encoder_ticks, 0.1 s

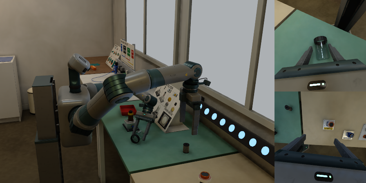R joints -21 133 28 86 129 -93 15, 540 -480 338, 0 0 -100, 0 -100 0, 128. L joints 85 37 -92 113 -62 69 -66, 435 42 28, -44 -44 -79, -71 70 1, 70. Torso joints 554. Base. Camera 39 -1575 890, 22 92 -31, 97 -23 0
1808,3558,2368,3022,3518,990,2221,128,3010,2471,1005,3330,1348,2836,1297,70,554,0,0,2048

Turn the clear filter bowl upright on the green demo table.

1808,3558,2368,3022,3518,990,2221,128,2959,2483,1030,3288,1411,2840,1219,70,554,0,0,2048
